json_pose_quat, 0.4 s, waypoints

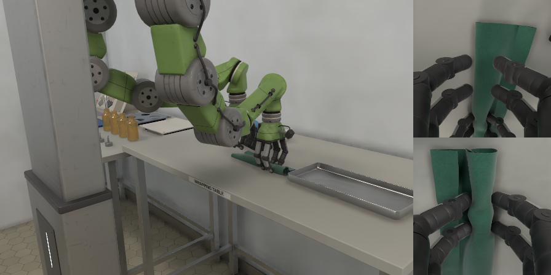R 512 -64 896, 0 0 -100, -100 3 0, 18, tips 18 -16 147, 18 17 148, -18 17 148, -18 -19 148. L 511 72 944, 9 0 -100, 100 -2 9, 21, tips 18 18 147, 18 -18 147, -18 -18 147, -18 18 146. Base. Camera -350 -847 1321, 59 76 -27, 78 -62 -4
{"right": {"position": [0.512, -0.064, 0.896], "rotation": [0.001, -0.695, 0.719, 0.000], "gripper": 0.018, "thumb": [0.018, -0.016, 0.147], "index": [0.018, 0.017, 0.148], "middle": [-0.018, 0.017, 0.148], "ring": [-0.018, -0.019, 0.148]}, "left": {"position": [0.511, 0.072, 0.944], "rotation": [0.032, 0.712, 0.700, 0.031], "gripper": 0.021, "thumb": [0.018, 0.018, 0.147], "index": [0.018, -0.018, 0.147], "middle": [-0.018, -0.018, 0.147], "ring": [-0.018, 0.018, 0.146]}, "base": [0.000, 0.000, 0.000]}

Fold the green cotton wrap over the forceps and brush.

{"right": {"position": [0.512, -0.065, 0.895], "rotation": [0.000, -0.695, 0.719, 0.000], "gripper": 0.001, "thumb": [0.018, -0.002, 0.142], "index": [0.018, -0.004, 0.139], "middle": [-0.018, -0.004, 0.139], "ring": [-0.018, 0.001, 0.139]}, "left": {"rotation": [0.033, 0.712, 0.700, 0.032], "index": [0.018, -0.019, 0.146]}}
